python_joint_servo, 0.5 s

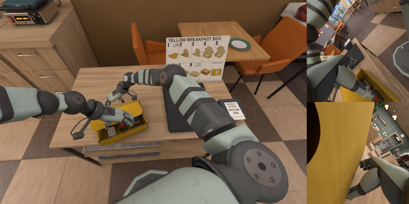R joints 93 3 25 51 -23 -39 -73, 585 -3 805, 1 10 -99, 6 99 10, 81, tips 15 -9 103, 18 89 104, 3 89 105, -11 90 102. L joints 140 7 24 117 -19 -26 -81, 372 5 950, -1 0 -100, 24 97 0, 81, tips 12 11 103, 18 -89 104, 3 -90 105, -11 -90 102. Torso joints 708. Base. Head -25 55. Camera 119 -30 1431, 52 -24 -82, -42 -91 0
right.servo_j([1.630, 0.061, 0.438, 0.885, -0.405, -0.684, -1.277])
right.gripper.move(0.081)
right.move_thumb(0.015, -0.009, 0.103)
right.move_index(0.018, 0.089, 0.104)
right.move_middle(0.003, 0.089, 0.105)
right.move_ring(-0.011, 0.090, 0.102)
left.servo_j([2.445, 0.124, 0.412, 2.042, -0.328, -0.451, -1.411])
left.gripper.move(0.081)
left.move_thumb(0.012, 0.011, 0.103)
left.move_index(0.018, -0.089, 0.104)
left.move_middle(0.003, -0.090, 0.105)
left.move_ring(-0.011, -0.090, 0.102)
torso.move(0.708)
base.move(0.000, 0.000, 0.000)
head.move(-0.435, 0.960)

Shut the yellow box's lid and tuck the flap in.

right.servo_j([1.632, 0.061, 0.437, 0.888, -0.404, -0.682, -1.277])
right.move_thumb(0.013, -0.010, 0.104)
right.move_index(0.019, 0.089, 0.104)
right.move_ring(-0.010, 0.090, 0.102)
left.servo_j([2.437, 0.123, 0.413, 2.019, -0.330, -0.470, -1.404])
left.move_index(0.018, -0.089, 0.105)
